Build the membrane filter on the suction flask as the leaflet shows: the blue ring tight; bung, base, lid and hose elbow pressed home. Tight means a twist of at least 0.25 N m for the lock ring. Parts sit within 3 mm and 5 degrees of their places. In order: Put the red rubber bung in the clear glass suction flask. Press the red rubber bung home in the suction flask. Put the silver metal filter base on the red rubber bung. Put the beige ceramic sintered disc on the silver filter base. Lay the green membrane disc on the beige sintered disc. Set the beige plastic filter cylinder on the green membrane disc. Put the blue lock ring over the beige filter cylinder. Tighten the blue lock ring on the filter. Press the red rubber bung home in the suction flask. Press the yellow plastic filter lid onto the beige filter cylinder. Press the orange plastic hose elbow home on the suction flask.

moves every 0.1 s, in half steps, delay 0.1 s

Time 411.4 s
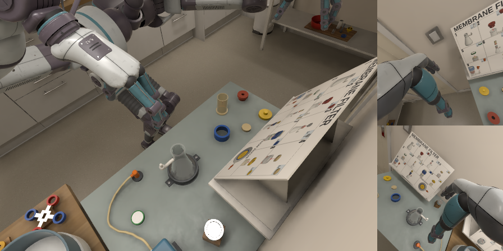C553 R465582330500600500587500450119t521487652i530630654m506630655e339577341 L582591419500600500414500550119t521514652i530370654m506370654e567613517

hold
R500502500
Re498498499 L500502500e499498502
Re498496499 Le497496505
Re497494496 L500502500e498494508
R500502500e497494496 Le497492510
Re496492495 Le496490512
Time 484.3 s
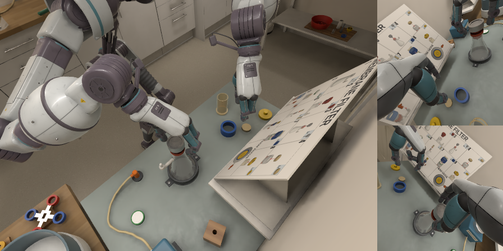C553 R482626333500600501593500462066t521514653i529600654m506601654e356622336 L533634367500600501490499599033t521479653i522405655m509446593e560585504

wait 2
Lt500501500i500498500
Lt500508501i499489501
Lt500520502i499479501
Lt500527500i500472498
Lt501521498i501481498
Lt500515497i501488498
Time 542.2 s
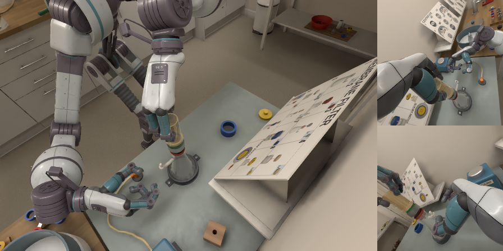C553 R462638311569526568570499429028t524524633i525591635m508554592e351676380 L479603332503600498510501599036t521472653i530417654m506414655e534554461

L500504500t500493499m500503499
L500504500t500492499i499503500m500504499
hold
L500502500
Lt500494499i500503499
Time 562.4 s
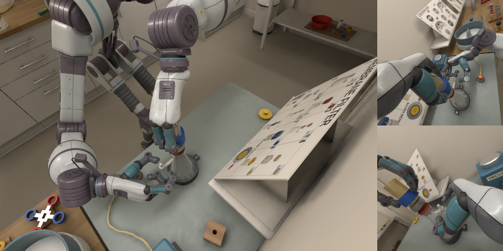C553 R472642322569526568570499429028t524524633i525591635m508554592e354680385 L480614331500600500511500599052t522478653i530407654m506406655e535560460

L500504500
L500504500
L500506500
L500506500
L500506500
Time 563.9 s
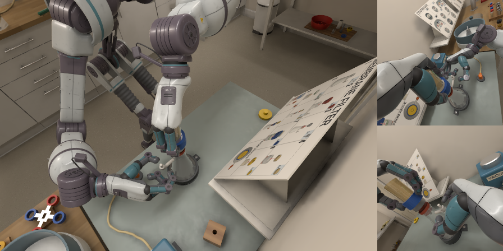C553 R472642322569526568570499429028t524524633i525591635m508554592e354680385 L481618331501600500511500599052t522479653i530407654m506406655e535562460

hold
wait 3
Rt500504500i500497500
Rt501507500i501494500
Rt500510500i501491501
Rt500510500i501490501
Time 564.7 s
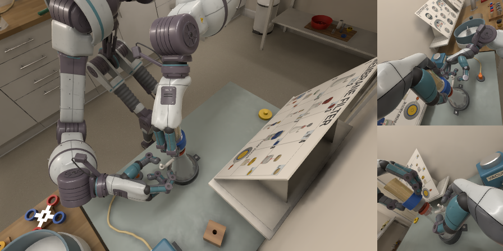C553 R472642322569526568570499429021t524529633i525587635m508554592e354680385 L481618331500600500511500599052t522479653i530407654m506406655e535562460

Ri501489500
Rt500505500i501495500
Rt500505500i501496500
Rt500495499i500498499
Rt500496499i500495499m500500497
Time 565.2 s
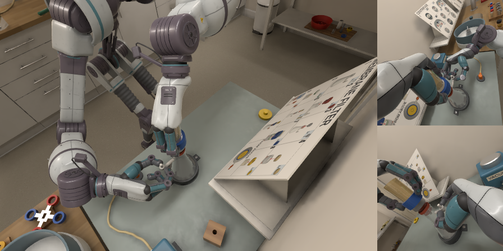C553 R472642322569526568570499429004t524540634i527576636m508554592e354680385 L481618331500600500511500599052t522479653i530407654m506406655e535562460

Rt500498499i500497499m500499496
Ri500496499m500500496
Rm500500496
Rt500501500i500496499m500500496
Rt500502500m500500497
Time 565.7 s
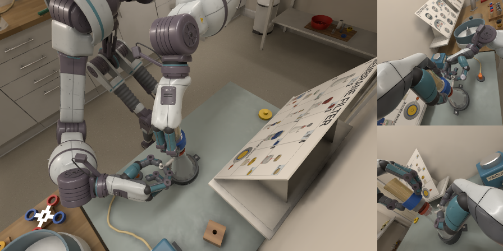C553 R472642322569526568570499429005t524537633i527572635m509554587e354680385 L480618331500600500511500599052t522479653i530407654m506406655e535562460

Rt500504501i499504501m500499505
Rt500505500m500499505
Rt500505500i499505500m500499504
Rt500504500i500501500m500501503
hold
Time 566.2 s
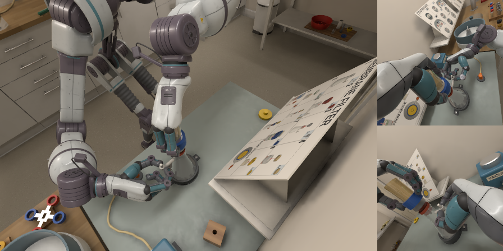C553 R472642322569526568570499429002t524542633i526576635m509553591e354680385 L481618331500600500511500599052t522479653i530407654m506406655e535562460

hold
Rm500501501 L499502502502504501500
Ri500499499 L499502502502514501500
L500504500500522500500
Ri500498499 L500504500500526500500
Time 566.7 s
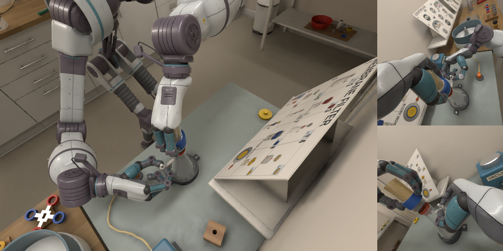C553 R472642322569526568570499429002t524542634i526576635m509554593e354680385 L480618331500600500519500598052t522479653i530407654m506406655e536564460

L500504500500526500500
L500504500502526501500
L500504500502524501500
L500504500502524501500
Rt500501499i500498500 L502504501500526500500
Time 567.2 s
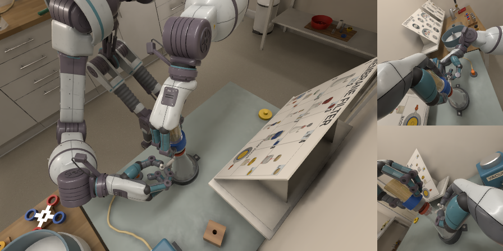C553 R472642322569526568570499429002t524542634i527575635m509554593e354680385 L481618332500600500539500592052t522479653i530407654m506406655e536571459

Rt501501499 L502504501500526500500
Rt501500499 L500504500502526501500
L500504500502526501500
L500504500500526500500
Rt500501499 L502504501501524498500
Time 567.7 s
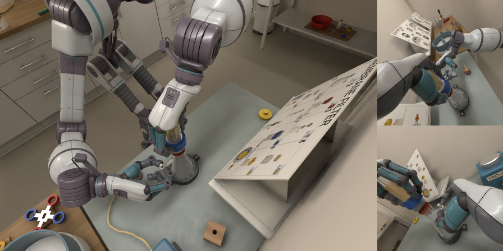C553 R472642322569526568570499429003t524541633i527574636m509554593e354680385 L481618332500600499559501581052t522479653i530407654m506406655e535577457

Ri500499499 L502502501503524499500
L500504500502526501500
L502504501500526500500
L502504501500526500500
L502504501501524498500
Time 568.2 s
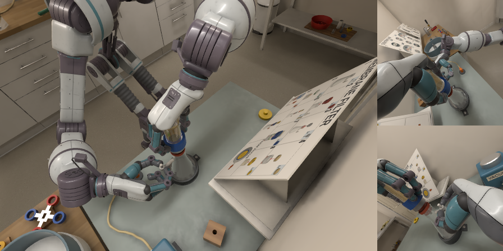C553 R472642322569526568570499429003t524541633i527574635m509554593e354680385 L481618332500600499575501566052t522478653i530407654m506406655e532582454

Rt500502500 L501502498503524499500
L501502498503526499500
L503504499502526501500
L502504501500526500500
L502504501501524498500
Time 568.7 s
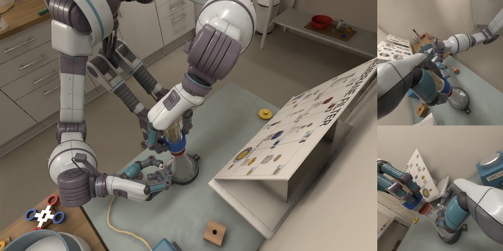C553 R472642322569526568570499429002t524542633i527574635m509554593e354680385 L481618332499600500586501550052t522479653i530407654m506406655e528584449

L501502498501524498500
L501502498501526498500
Ri500499500 L503504499501526498500
Ri500499500 L502504501501526498500
Ri500499500 L503502499501524498500
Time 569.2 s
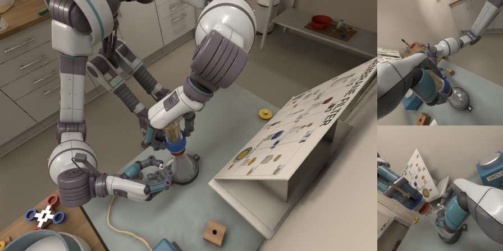C553 R472642322569526568570499429002t524542633i527575635m509554593e354680385 L481618332500600500595500530052t522479653i530407654m506406655e522584444

Ri500500499 L501502498503524499500
L501504498503524499500
L500504500501526498500
Ri500499500 L500502500501522498500
hold
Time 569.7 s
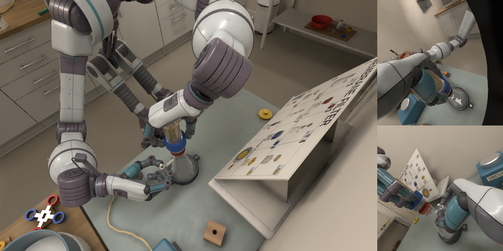C553 R472642322569526568570499429003t524542633i527575635m509554593e354680385 L482618332500600500600500509052t522479653i530407654m506406655e515583439

hold
hold
L500500500500500500500
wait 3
Lt501484498i499510499m500505499
Lt500493499i500504499m500502499
Lt500501500i501500500m501500500
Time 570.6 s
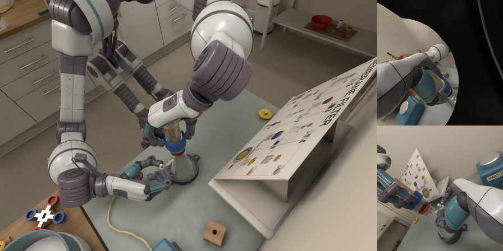C553 R472642322569526568570499429002t524542633i527575635m509554593e354680385 L481618332500600500600500506055t522481653i530406654m506405655e513583437

Ri500499500 Li500499500m500499500
Lm500499500
Lt500501500i499499500m500499500
Rt500501499 Li500498500m500498500
Lt500505500i500493500m500494500
Lt500508500i500491500m500492500
Lt500506500
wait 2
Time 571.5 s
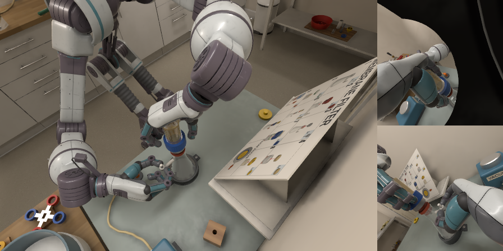C553 R472642322569526568570499429003t524542633i527575635m509554593e354680385 L481618332500600500600500506072t522488653i530396654m506396655e513583437

Rt500501500
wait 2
L500500500500484500500e524496518
L500502500500468500500e545488534
L502502501500460500500e556478544
L499500502497460501500e552470542
L500500500497460501500e550466543
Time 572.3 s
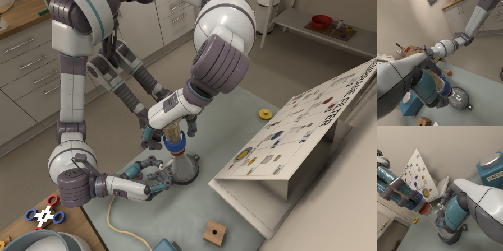C553 R472642322569526568570499429002t524542633i527575636m509554593e354680385 L481618332500600501597499526072t522488653i530396654m506396655e519580442

L498498499499460502500e542460541
L500504500499460502500
L498500499499460502500e533472536
L499502502499460502500
L497498501499460502500
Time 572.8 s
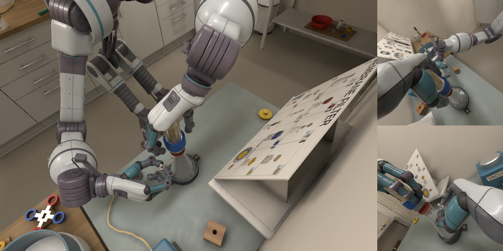C553 R472642322569526568570499429002t524542633i527575636m509554593e354679385 L481618332500600501580500560072t522488653i530396654m506396655e530570453

Ri500499499 L498500499497460501500
L498500499498460499500e519476524
L500500500500460500500
L500500500500460500500
L498498499498460499500e508466518
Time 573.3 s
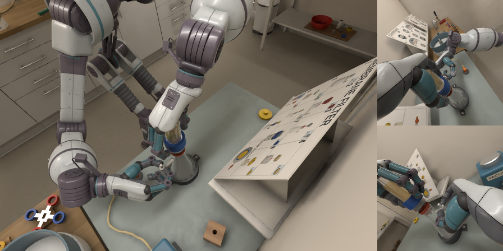C553 R472642322569526568570499429002t524542633i527575635m509554593e354680385 L481618332500600501554499584072t522488653i530396654m506396655e534563458

L498500499498460499500e508478515
L498500499497460501500e508492511
L500502500500460500500e505498507
L497502501500460500500e503498504
L498498499500460500500
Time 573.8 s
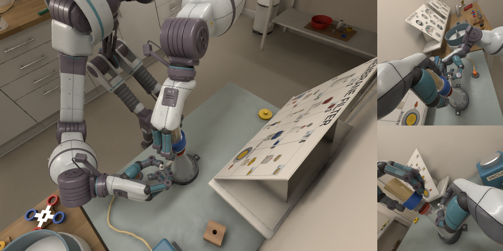C553 R472642322569526568570499429002t524542633i527575635m509554593e354680385 L481619332500600501522500598072t522488653i530396654m506396655e535561460

L498498499498460499500e495488497
L497502501499460497500e493500492
L496502498501460498500
L497496496500460500500
L501500498500460500500e487496486
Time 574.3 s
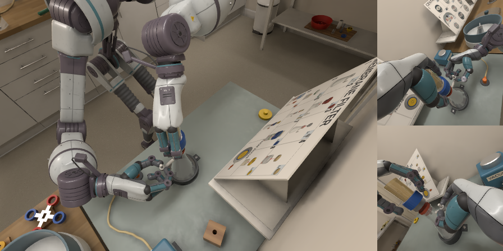C553 R472642322569526568570499429002t524542633i527575635m509554593e354680385 L480618331500600500491500600072t522488653i530396654m506396655e534559459

L502500501499460497500e487512482
L501500498501460498500
L499504497501462498500
L499498497501462498500
L498500499501460498500
